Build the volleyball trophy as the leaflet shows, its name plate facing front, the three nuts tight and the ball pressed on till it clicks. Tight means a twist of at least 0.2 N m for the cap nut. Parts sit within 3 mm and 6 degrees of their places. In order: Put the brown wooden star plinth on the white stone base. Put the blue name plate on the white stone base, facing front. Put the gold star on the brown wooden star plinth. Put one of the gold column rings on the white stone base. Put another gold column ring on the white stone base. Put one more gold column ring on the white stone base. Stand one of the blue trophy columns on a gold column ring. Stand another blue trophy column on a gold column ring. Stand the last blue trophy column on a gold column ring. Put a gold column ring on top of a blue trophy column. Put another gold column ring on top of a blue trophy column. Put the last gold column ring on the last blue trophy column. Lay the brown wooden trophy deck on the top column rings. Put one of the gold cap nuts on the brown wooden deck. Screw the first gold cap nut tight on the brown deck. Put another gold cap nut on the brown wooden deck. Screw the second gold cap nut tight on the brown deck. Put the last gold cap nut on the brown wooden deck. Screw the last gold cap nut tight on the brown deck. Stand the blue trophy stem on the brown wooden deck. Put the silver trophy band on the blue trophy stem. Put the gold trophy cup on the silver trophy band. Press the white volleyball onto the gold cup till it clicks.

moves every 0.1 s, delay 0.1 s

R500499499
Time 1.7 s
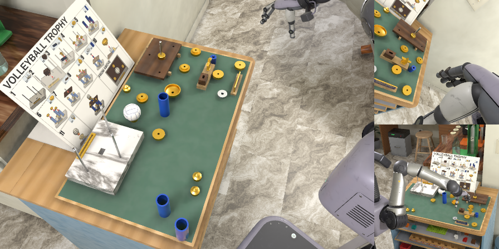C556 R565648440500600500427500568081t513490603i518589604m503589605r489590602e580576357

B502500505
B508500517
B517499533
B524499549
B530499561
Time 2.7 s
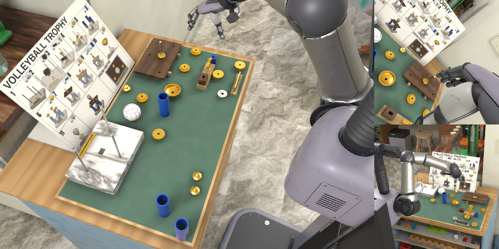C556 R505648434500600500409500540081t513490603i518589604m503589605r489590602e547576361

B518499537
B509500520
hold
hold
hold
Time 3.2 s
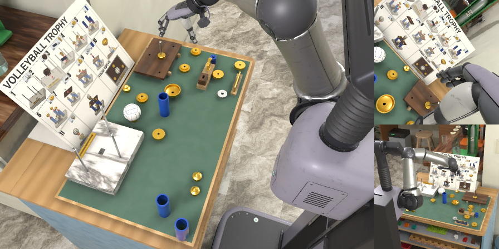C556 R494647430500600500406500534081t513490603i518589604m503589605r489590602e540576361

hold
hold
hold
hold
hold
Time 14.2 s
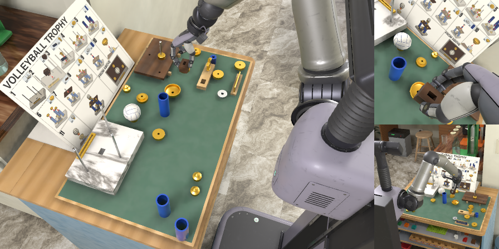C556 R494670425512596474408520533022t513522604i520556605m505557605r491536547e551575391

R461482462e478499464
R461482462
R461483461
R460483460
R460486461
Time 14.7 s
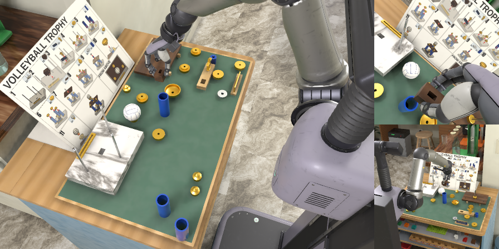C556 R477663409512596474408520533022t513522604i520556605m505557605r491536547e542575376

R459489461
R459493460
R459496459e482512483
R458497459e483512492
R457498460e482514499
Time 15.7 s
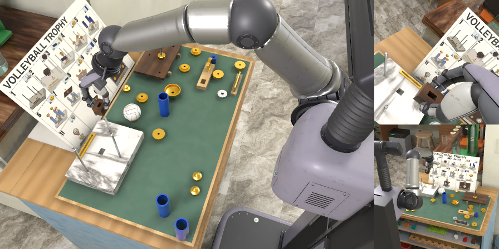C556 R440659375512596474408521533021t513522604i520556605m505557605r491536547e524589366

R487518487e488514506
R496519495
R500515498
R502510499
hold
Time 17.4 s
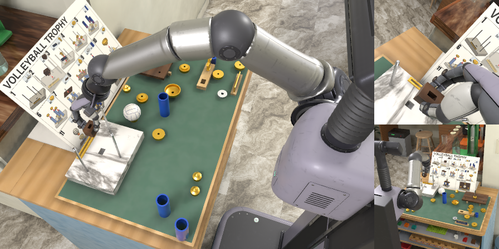C556 R435673370511596474408520533021t513522604i520556605m505557605r491536547e519595368

R501527500
R500527500
R500527500500500501500
R500526500t500515496i499491497m500493498
R500525499
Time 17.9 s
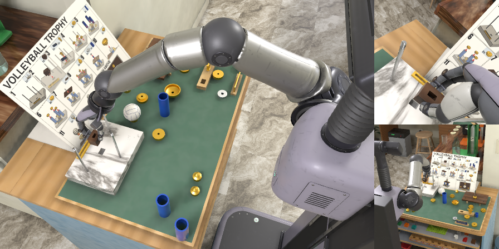C556 R435686371510596474407518533021t513522604i520556605m505556605r491536547e515602369

R501522499
R501518498
R501515498
R500510498
R500507499
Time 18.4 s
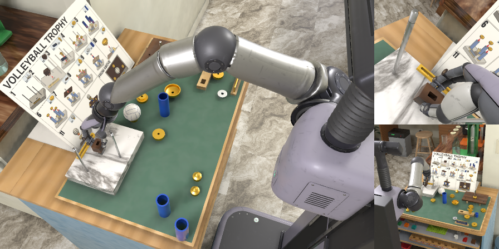C556 R435695370509596474407518533021t512522604i520555605m506557605r491536547e513606370

hold
Rt503515496
hold
hold
hold
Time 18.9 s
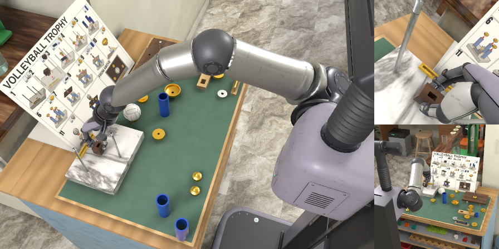C556 R434697370509596474407518533021t513522604i520555605m506556605r491536547e512607370

hold
R501500500
R502501500
R502502499
R501502499
R501502499
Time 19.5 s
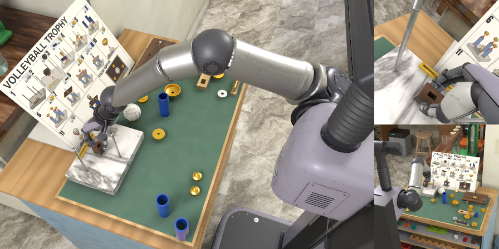C556 R435697370509596474407518533021t513522604i520556605m506556605r491536547e512607370

R501503499
R502504499
R502503499
R501503499
R501503499
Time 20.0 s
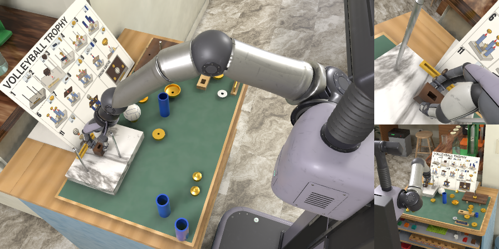C556 R435699370509596474407518533021t513522604i520556605m506556605r491536547e512608370

hold
R501501499
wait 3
Rt501508498i500496499m500497499
Rt500501500i500499500m500499500
Rt500498500i500501500m500501500
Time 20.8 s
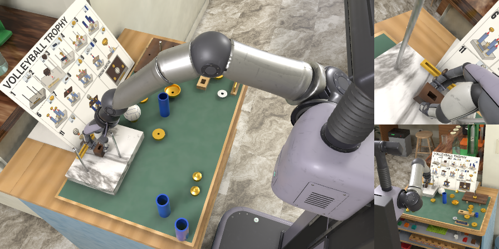C556 R435700370509596474407518533022t513522604i520556605m506557605r491536547e512609370

Rt500497500i500503500m500503500
Rt500497500i500504500m500504500
Rt500495500i500506500m500506500r500499502
Rt500496500m500504500r500498505
Rr500498507
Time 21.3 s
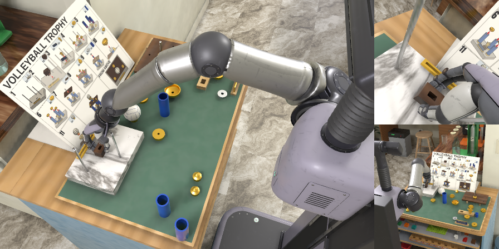C556 R435700370509596474407518533033t513517604i520562605m506562605r491535548e512609370

hold
Rr500500504
Rm499500500
hold
Rr500500501
hold
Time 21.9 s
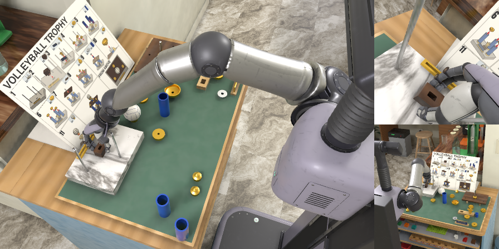C556 R435700370509596474407518533036t513515604i520563605m505563605r491534555e512609370

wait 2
Re501500507
Re501500513
Re501500517
Re501501518
Re502502518
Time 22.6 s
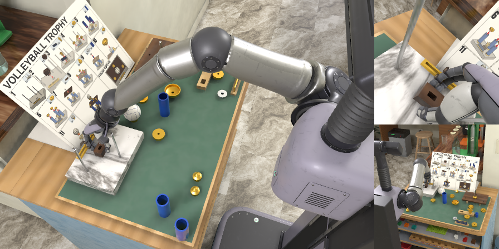C556 R435700370509596474407518533036t513515604i520563605m505563605r491534555e512609374

Re502503518
R501499499e502504518
Re502505519
Re503506521
Re503508522
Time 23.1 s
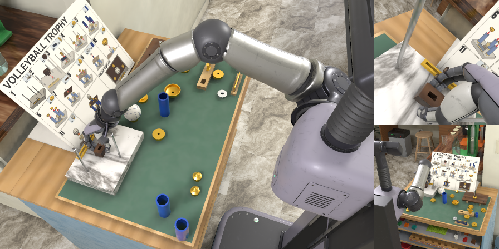C556 R435700370509596474407518533036t513515604i520563605m505563605r491534555e513611383

Re503509522
R500495500
R500489500
R501479500e506490506
R501470499
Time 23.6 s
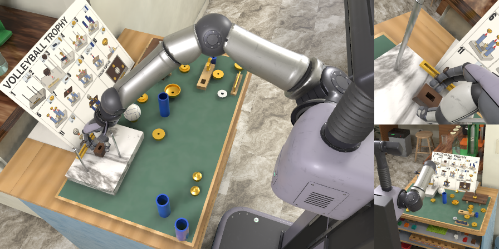C556 R435698370509596474407518533036t513515604i520563605m505563605r491534555e514612389

R501458500
R501449500
R501441500e516475507
R502439499501501500500
R507444504501506500500
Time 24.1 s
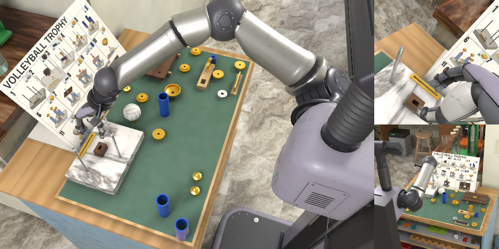C556 R435675371509596474407517533036t513515604i520563605m505563605r491534555e521601392

R515454509502511501500
R522471514503516501500e524468495
R527486517504520501500
R529496519504522500500
R529498519504522500500
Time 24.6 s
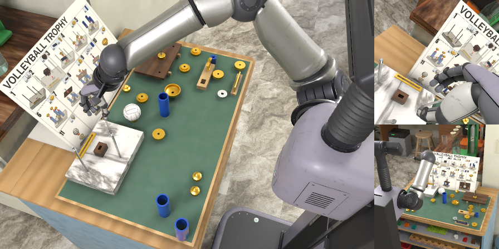C556 R443663377502597477418514555036t513515604i520563605m505563605r491534555e530588388

R529499519504522499500
R529499518504522499500
R530499519504523499500
R530498519505523499500
R530498520505523499500e512488481
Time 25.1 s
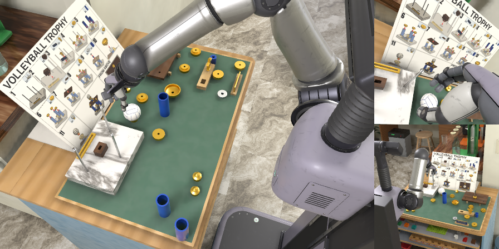C556 R455663385496598482438511578036t513515604i520563605m505563605r491534555e536580380

R529498520504523499500
R529499519504523498500
R528499519504522498500
R527499518504522497500
R526498518503522497500
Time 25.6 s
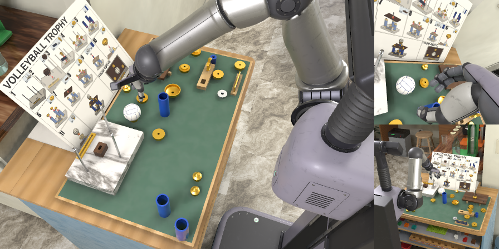C556 R468663394493599491472507596036t513515604i520563605m505563605r491534555e541575371

R527499518503523497500
R528499519503523497500
R528500519503523497500
R527500519503523496500e500500498
R527500519503523496500
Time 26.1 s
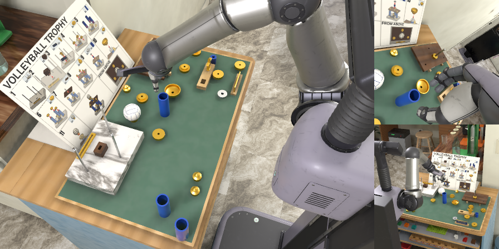C556 R480663403496600497506503600036t513515604i520563605m505563605r491534555e542575368

R527500520502523496500
R527500520502523497500
R527501519501523498500
R527504518501523498500
R528507517500523499500e497502508
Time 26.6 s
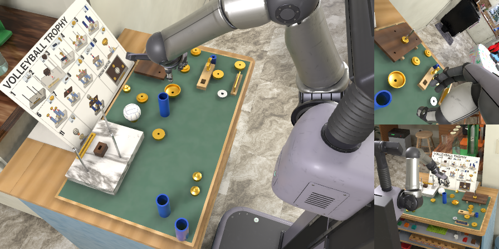C556 R491663411499600500537500593036t513515604i520563605m505563605r491534555e541575368

R528509516500523499500
R528509516500523500500
R528508515501523500500
R528508515500523500500
R528508515500523499500
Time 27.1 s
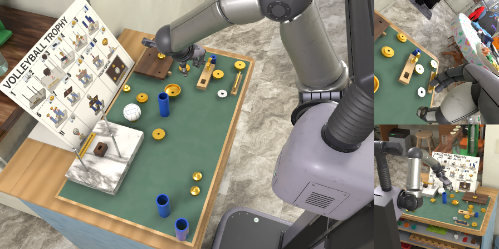C556 R505667419500600500569500572036t513515604i520563605m505563605r491534555e540576372

R527509515500523499500
R527508515500523500500
R527508514500523500500
R528507514500523500500
R529507515501523500500
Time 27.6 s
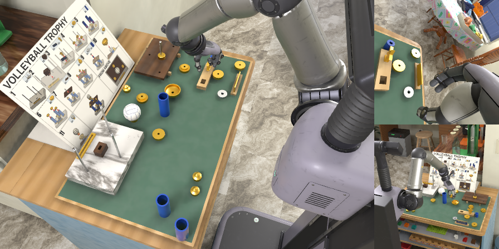C556 R515671425500600500588500547036t513515604i520563605m505563605r491534555e538578376

R529507515501523500500
R528507515500523500500
R528508515500523499500
R527508515500523499500e502506523
R527508515500523499500
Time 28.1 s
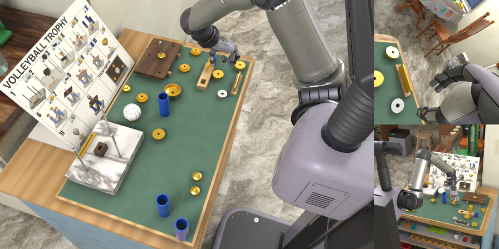C556 R528674432500600500599500513036t513515604i520563605m505563605r491534555e538579384

R527508514500523500500
R527509515500523500500
R526511515501523500500
R524519514501520500500
R520527511500516500500e499517528
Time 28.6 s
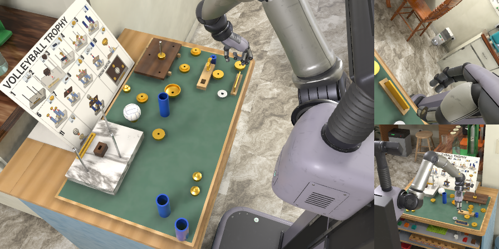C556 R539679439500600500598500478036t513515604i520563605m505563605r491534555e540583394

R513532506500510500500
R506532503
R501526500
R500518499
R500509499
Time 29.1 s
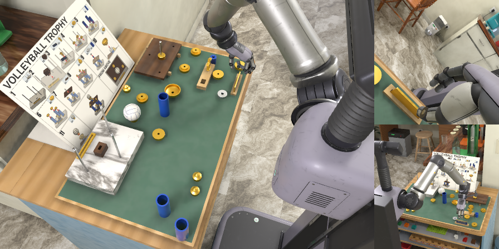C556 R544693442500600500594500467036t513515604i520563605m505563605r491534555e537591404

hold
hold
hold
R499502499t500504500i500496500m500496500
R499505499t500505500i500495500m500495500
R500509499i500495500m500495500
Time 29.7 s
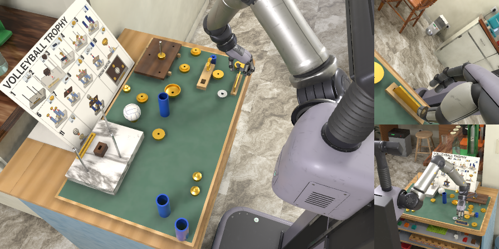C556 R544694442500600500594500467030t513517604i520561605m505560605r491534555e536593405

R500512499t500504500i500495500m500495500
R500517499t500504500i500496500m500496500e497511509
R500520499t500504500i500497500
R501520499
R501517499t500508498i499496499m500496499r500500498
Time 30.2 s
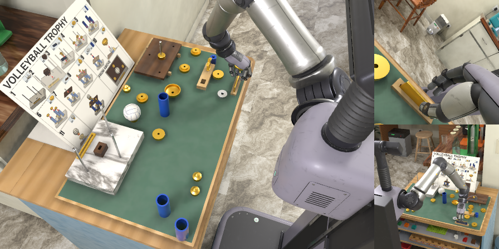C556 R544702442500600500594500467020t513523605i520555605m505555605r491534555e534597408

R500512499t500502500i500499500m500499500r501500500
R500508499t500507498i499496499m500496499r500500499
Rt500497501i500502501m500502501r500500501
hold
hold
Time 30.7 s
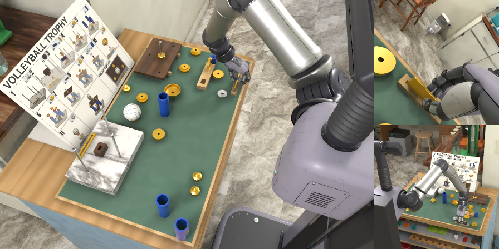C556 R544706442500600500594500467016t513526604i519554605m505554605r492534555e533600409

hold
Rt500505500i500494500m500494500
hold
Rt500505500i500493500m500494500
Rt500505500i500493499m500494499
Rt500504500i500493500m500494500
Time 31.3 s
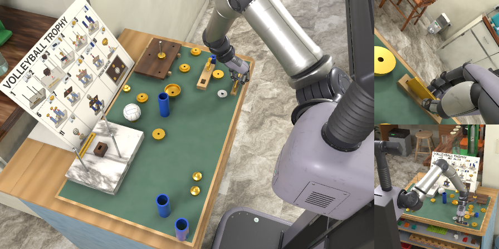C556 R544706442500600500594500467007t513529605i520548606m505549606r492534555e533600409

Rt499505500m500494500
Rt500502499i500498499m500499499
Rt501508497i499497498m500498498r500500499
Rt501514494i498495497m500496496r500500497
Rt501515494i498494497m500495497
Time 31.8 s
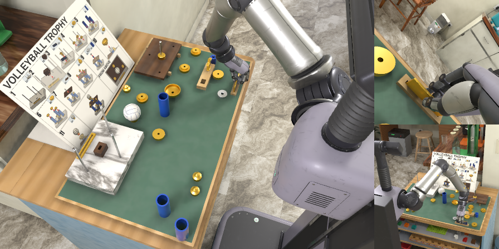C556 R544706442500600500594500467000t513532604i520545605m505545605r492534555e533600409

Ri498492497m500494497
Rt501512496r500500498
Rr500500498
Rr500500498
hold
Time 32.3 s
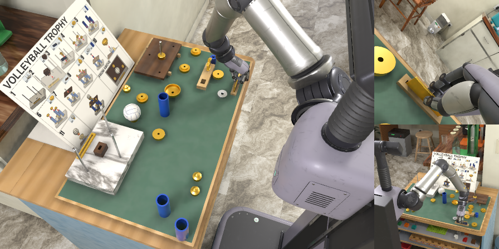C556 R544706442500600500594500467000t513533604i519545605m506545605r492534551e533600409

Rt502513495r500500498
R500497499
R500493499
R500487499r500501498
R499479500
R498471500
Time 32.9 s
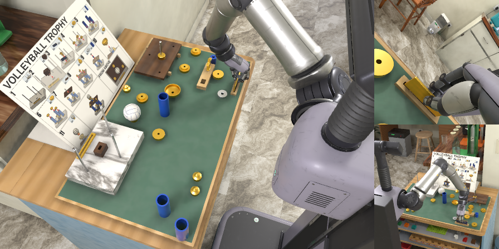C556 R543702442500600500594500467000t513533604i519545605m506545605r492535548e534597408

R498462499500499500500e512476487
R495460495500495500500r500501499
R488464490500488500500
R481473486500482500500
R476480484500479499500
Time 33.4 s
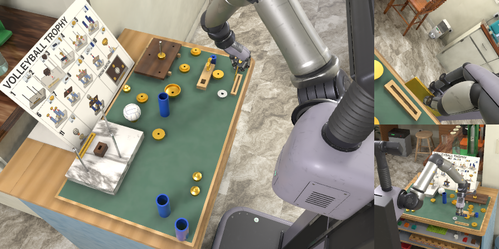C556 R540687440500600500598500478000t513533604i519545605m506545605r492536547e537587399

R475485484500478499500
R475487484500477500500e498490477
R475488484500477500500
R475487483500478500500
R475487483500478500500
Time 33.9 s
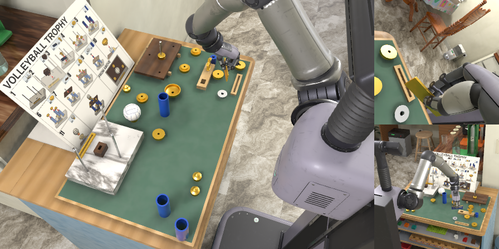C556 R530682434500600500600500509000t513533604i519545605m506545605r492536547e535584390

R475487482500478500500
R475488483500477500500
R475487484500477500500e504492482
R476487485500478500500
R476487485500478501500
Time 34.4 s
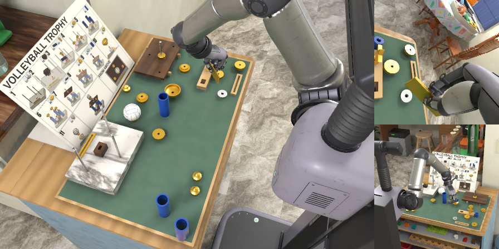C556 R518676426501600500589499545000t513533604i519545605m506545605r492536547e536580379

R476488485500478500500
R475488483500478500500
R475488483500477500500
R476488484500477501500
R476488484500477500500e508494490
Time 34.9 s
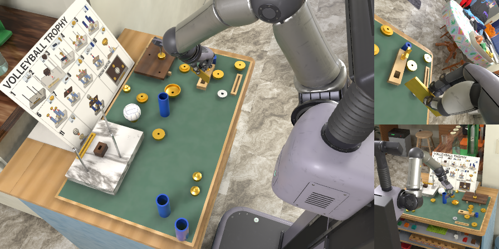C556 R507671420500600501569499572000t513533604i519545605m506545605r492536547e538577371

R476488484500478500500
R475488483500478500500
R475487484500478501500
R474488484500477501500
R472489484500477500500
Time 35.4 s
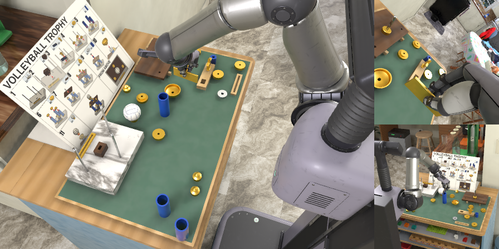C556 R497666414500600501544500590000t513533604i519545605m506545605r492536547e540575368

R471492484500478500500
R469494482500478500500
R468495482500478500500e498501502
R468495482500477500500
R468494483499477500500
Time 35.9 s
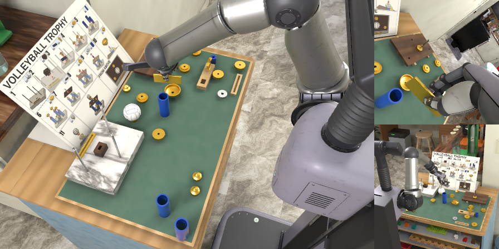C556 R482663406500600501508499600000t513533604i519545605m506545605r492536547e540575367

R468494483499477500500
R468494483500478501500
R468495482500478501500
R467495482500478501500
R467495482500477500500
